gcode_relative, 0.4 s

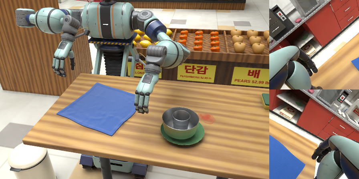R 563 -38 188, 0 -1 -100, 98 -18 0, 53, tips 15 13 125, 21 80 126, 4 81 125, -12 81 122. L 705 349 137, 7 -2 -100, -98 17 -7, 34, tips 15 -22 124, 21 -71 125, 4 -71 126, -12 -70 121. Camera 1468 532 717, -81 -23 -54, -24 97 -4

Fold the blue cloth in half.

T1 G91 G1 X52.7 Y-33.5 Z-65.4 A0.2 B0.3 C-3.8 S30.4
T1 M100 (thumb) 0.0 6.0 0.1
T1 M100 (index) 0.0 -8.8 0.1
T1 M100 (middle) 0.0 -7.9 0.1
T1 M100 (ring) 0.0 -7.7 0.1
T2 G91 G1 X19.8 Y-77.9 Z-23.5 A0.1 B2.7 C-4.3 S23.5
T2 M100 (thumb) 0.1 -5.5 -2.0
T2 M100 (index) 0.0 7.8 -1.0
T2 M100 (middle) 0.0 5.8 -1.0
T2 M100 (ring) 0.0 2.5 0.0
